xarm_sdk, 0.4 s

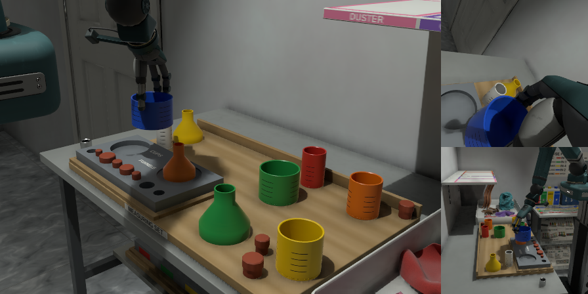R 488 288 189, 0 0 -100, 85 53 0, 87, tips 14 -5 125, 21 97 126, 4 97 126. Base. Camera -62 -587 477, 61 71 -37, 76 -65 1
arm.set_servo_cartesian([487.8, 287.9, 188.7, -179.8, -0.1, 122.0])
arm.set_gripper_position(770)
arm.move_thumb(14.0, -5.0, 124.9)
arm.move_index(21.4, 97.2, 126.2)
arm.move_middle(4.2, 96.7, 125.7)
base.move(0.0, 0.0, 0.0)

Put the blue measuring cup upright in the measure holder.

arm.set_servo_cartesian([479.9, 354.9, 183.8, -179.9, -0.1, 128.3])
arm.set_gripper_position(633)
arm.move_thumb(14.3, 7.4, 126.8)
arm.move_index(20.9, 89.5, 127.6)
arm.move_middle(4.3, 91.8, 125.5)
base.move(0.2, 0.0, 0.0)
